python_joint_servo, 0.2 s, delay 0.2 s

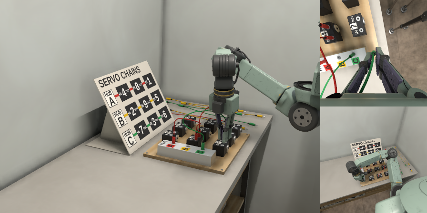R joints 19 113 -70 119 -56 103 -149, 469 241 123, -4 -15 -99, -97 25 0, 9. Torso joints 600. Base. Camera 175 1448 604, 38 -87 -30, -91 -41 3
arm.servo_j([0.327, 1.966, -1.226, 2.081, -0.975, 1.793, -2.606])
arm.gripper.move(0.009)
torso.move(0.600)
base.move(0.000, 0.000, 0.000)

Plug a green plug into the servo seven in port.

arm.servo_j([0.446, 1.961, -1.226, 2.103, -0.945, 1.878, -2.628])
arm.gripper.move(0.005)
